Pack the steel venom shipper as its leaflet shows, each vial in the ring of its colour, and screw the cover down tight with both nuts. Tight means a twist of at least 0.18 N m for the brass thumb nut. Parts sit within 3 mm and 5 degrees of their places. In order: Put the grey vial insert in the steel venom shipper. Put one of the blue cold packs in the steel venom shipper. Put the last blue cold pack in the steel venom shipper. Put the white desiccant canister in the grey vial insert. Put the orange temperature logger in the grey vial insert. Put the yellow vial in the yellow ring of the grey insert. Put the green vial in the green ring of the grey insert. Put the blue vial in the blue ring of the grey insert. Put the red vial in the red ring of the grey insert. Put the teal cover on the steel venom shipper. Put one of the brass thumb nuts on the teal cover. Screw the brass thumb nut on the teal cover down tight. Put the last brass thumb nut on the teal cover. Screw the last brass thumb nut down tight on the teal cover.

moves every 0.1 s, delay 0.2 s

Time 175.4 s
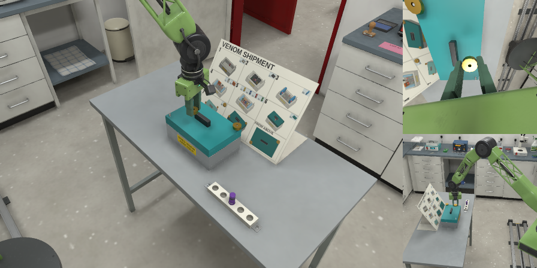C543 R490663450500600500448500414028e425506429

R468504525500467501500
R475507520500474500500
R483510514500481500500
R491509507501490500500
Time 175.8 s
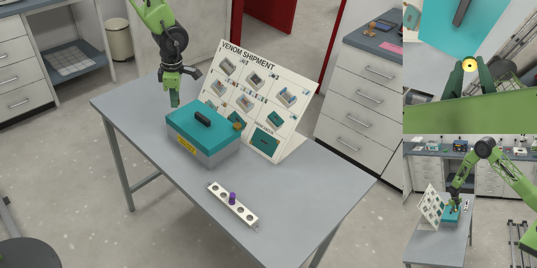C543 R475664462500600500501500400028e418503438

R497506503
R500502500
hold
hold
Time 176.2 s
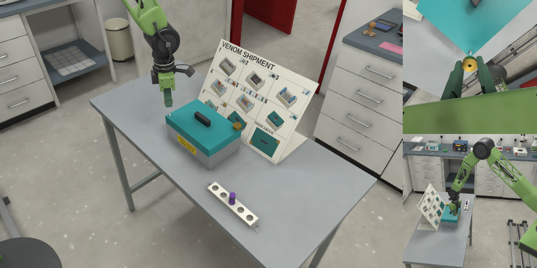C543 R470667466500600500518500402028e417504441

hold
R500500500
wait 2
R500501500
R500502500
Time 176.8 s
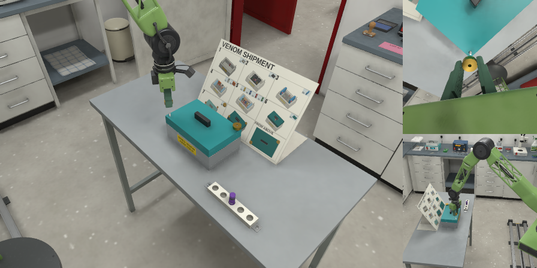C543 R470667466500600500518500402028e417504441

R500505500
R500508499
R500510499499499500500
R500510499
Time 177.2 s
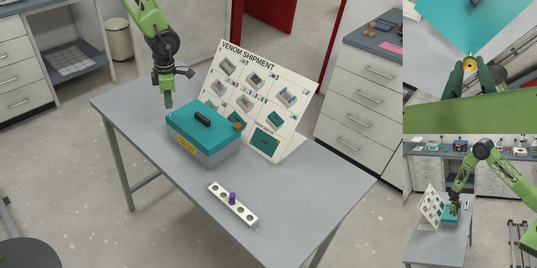C543 R470669466500600500518500402028e418505442

R500510500
R500511499
R500511499
R500510500
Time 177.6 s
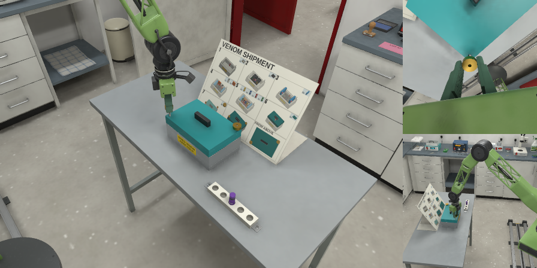C543 R470674466500600499519499402028e421509443

R500509500
R500509500
R500507500
R500504500
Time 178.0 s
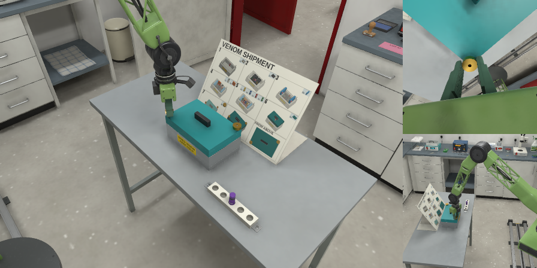C543 R470678466500600499519499402028e422511444

hold
hold
R500502500500508500500
R500502500500518500500
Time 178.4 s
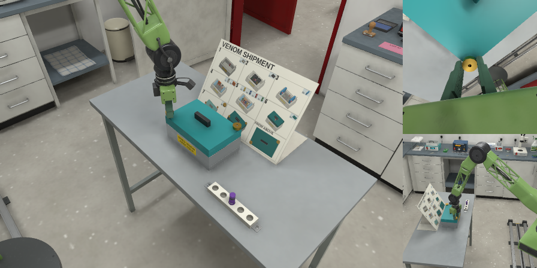C543 R470679466500600500519499402028e423512444

R500502500500528500500
R500502500500537500500
R500502500500541500500
R500502500500542500500
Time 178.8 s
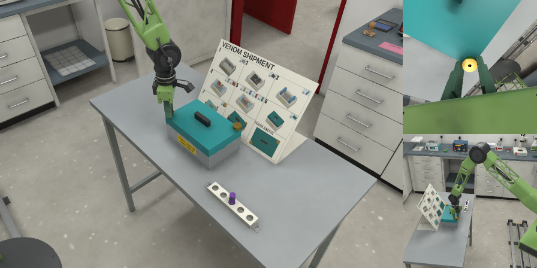C543 R470679466500600500488500401028e423512444

R500502500500542500500
R500501500500542500500
R500501500500542500500
R500501499500542500500
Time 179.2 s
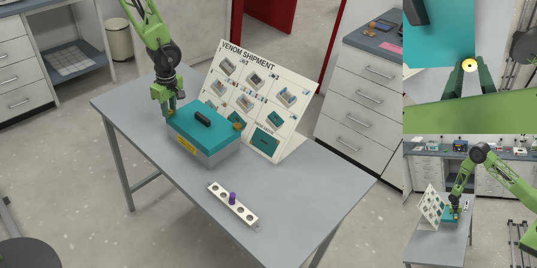C543 R470679466500600500433500426028e423512444

R500501499500541500500
R500501499500541500500
R499501499500542500500
R499501499500542500500
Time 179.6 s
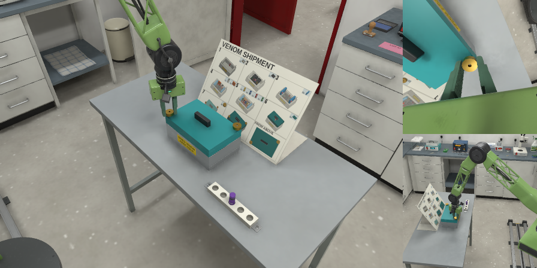C543 R470679466500600500403500477028e423512444

R499501499499542500500
R499501499499542500500
R499501499500542500500
R499501499500542500500
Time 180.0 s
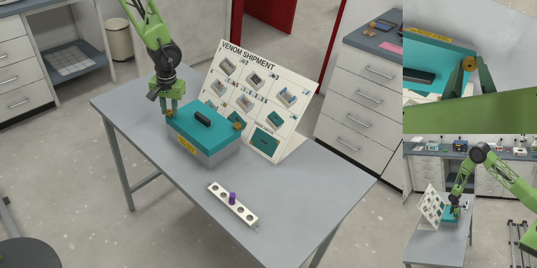C543 R470679466500600500407500538028e423512444

R499501499499542500500
R499501499499542500500
R499501499500542500500
R499501499500542500500
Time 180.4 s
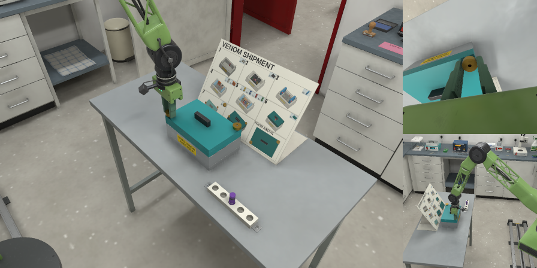C543 R470679466500600500453500588028e423512444

R499501499499541500500
R498501500499541500500
R498501500500542500500
R498501500500542500500
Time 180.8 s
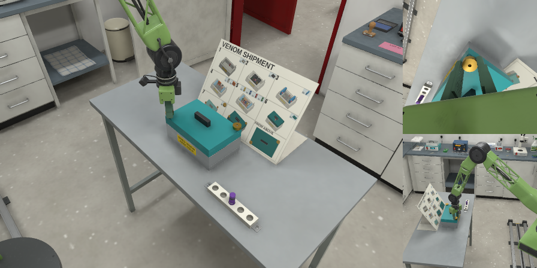C543 R470679466500600500504500600028e423512444

R499501500499542500500
R499501500500542500500
R499501500500542500500
R499501500500542500500
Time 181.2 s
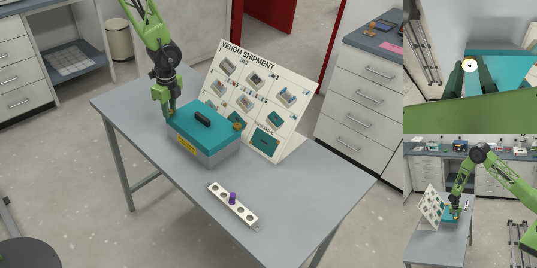C543 R470679466500600500561500579028e423512444

R499501501500541500500
R499501501500541500500
R499501501500542500500
R499501500500542500500
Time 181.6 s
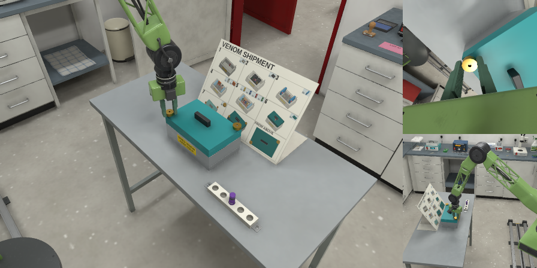C543 R470679465500600500597500523028e423512444

R499501501500542500500
R499501501500542500500
R499501501500542500500
R500501501500538500500
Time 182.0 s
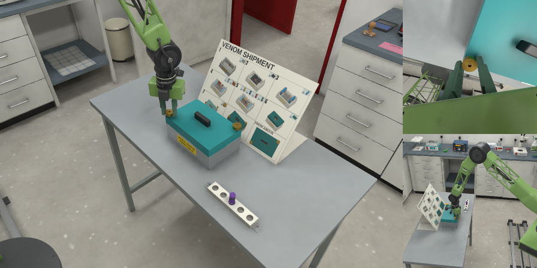C543 R470679465500600500595500469028e423512444

R500501500500530500500
R500501501500520500500
R500501501500510500500
hold
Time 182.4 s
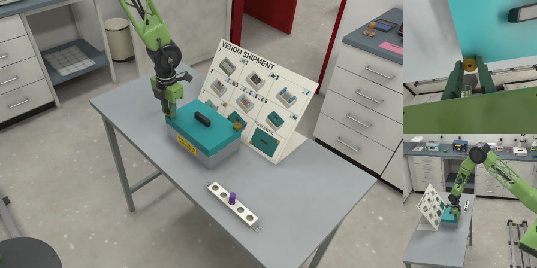C543 R470679466500600500569500428028e423512444

hold
R500501500500499500515
R500501501500496500509
R500501501500490500500
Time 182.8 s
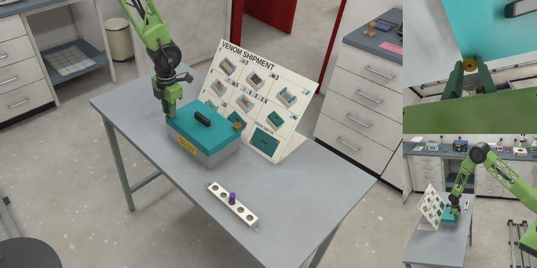C543 R470679466500600500565500424028e423512444

R500499500500483500500
R500499499500473500500
R500500500500464500500
R500500500500460500500
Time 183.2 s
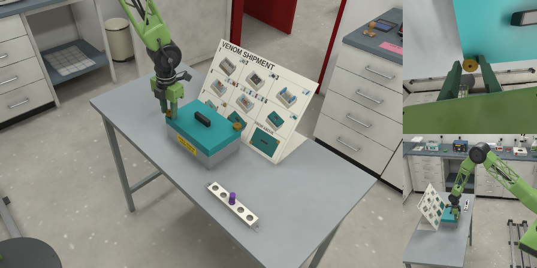C543 R470679466500600500579500438037e423512444

R500500500500459500500
R500500500500459500500
R500500500500459500500
R500500500500459500500
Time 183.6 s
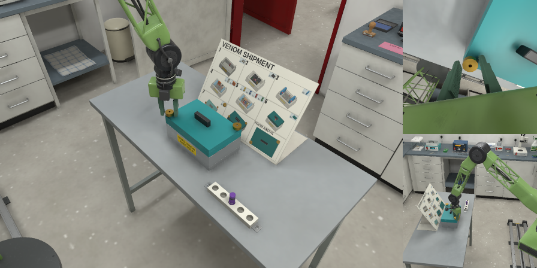C543 R470679466500600500600500493037e423512444

R500500500500459501500
R500501500500459501500
R500500500500459500500
R500499500500459500500
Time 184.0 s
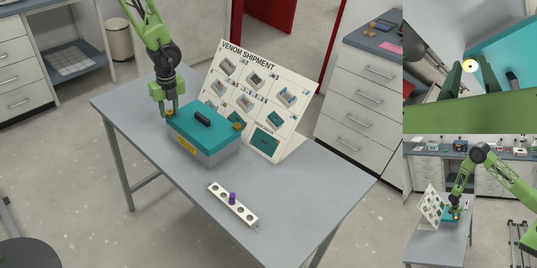C543 R470679466500600499586501552037e423512444

R500500500500459500500
R500501500500459500500
R500500500500459500500
R500499500500459501500
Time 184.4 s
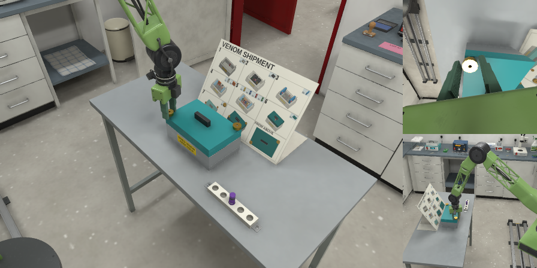C543 R470679466500600499540501591037e423512444

R500500500500459501500
R500501500500460500500
R500500500500460500500
R500500500500459500500
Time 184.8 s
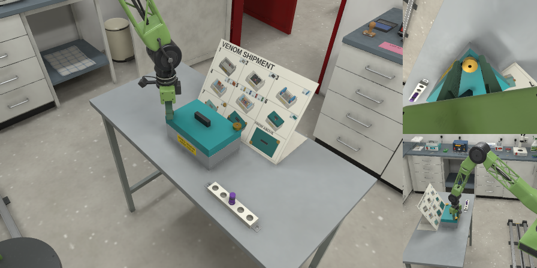C543 R470679466500600499481500598037e423512444

R500500500500459500500
R500500500500459500500
R500500500500459501500
R500500500500459501500
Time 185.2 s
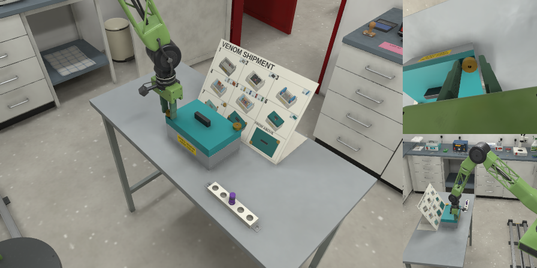C543 R470679466500600499428500570037e423512444

R500500500500459500500
R500500500500459500500
R500500500500459500500
R500500500500459500500
